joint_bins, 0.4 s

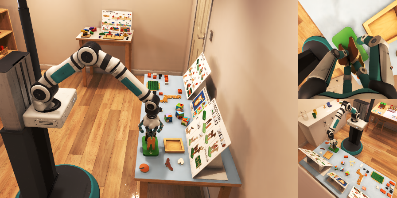R joints 5 43 90 14 48 71, 656 -2 97, 1 18 -98, 9 -98 -18, 6, tips 0 -7 146, 49 -16 147, 6 11 152, -7 11 153, -49 -16 147. Torso joints 644. Base. Camera 623 -1164 1048, 1 85 -52, 100 2 5

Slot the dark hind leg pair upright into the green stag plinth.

120 127 130 105 122 151 0 128 128 128 128 128 128 128 128 128 128 128 128 128 128 128 128 128 128 128
